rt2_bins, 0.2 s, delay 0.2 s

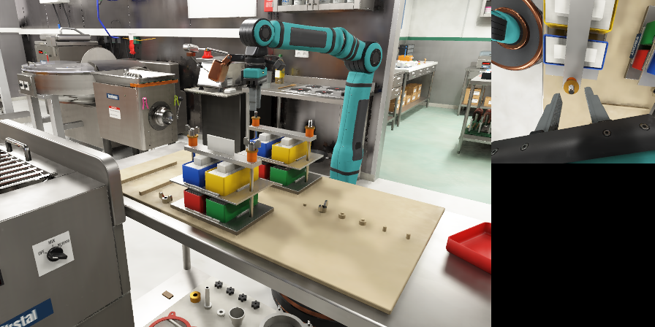R 466 -264 244, 1 0 -100, 100 5 1, 39. Base. Camera 1561 106 465, -88 -32 -34, -35 94 1

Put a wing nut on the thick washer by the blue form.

0 156 103 124 139 127 114 177 128 128 128
